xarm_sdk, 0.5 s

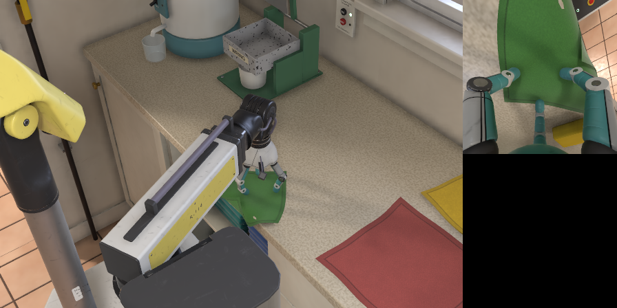R 238 -416 915, 1 0 -100, 88 47 1, 73, tips 0 -45 147, 38 23 147, -38 22 146. Camera -737 270 2114, 63 -39 -67, -57 -82 -6
arm.set_servo_cartesian([237.9, -415.6, 915.4, 179.5, 0.3, 118.2])
arm.set_gripper_position(437)
arm.move_thumb(0.0, -44.8, 146.6)
arm.move_index(38.4, 22.7, 146.6)
arm.move_middle(-38.4, 22.0, 146.2)

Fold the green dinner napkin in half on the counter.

arm.set_servo_cartesian([237.8, -409.8, 915.3, 179.5, 0.5, 118.2])
arm.set_gripper_position(453)
arm.move_thumb(0.0, -44.5, 146.6)
arm.move_index(42.0, 23.9, 147.5)
arm.move_middle(-38.8, 22.1, 146.3)
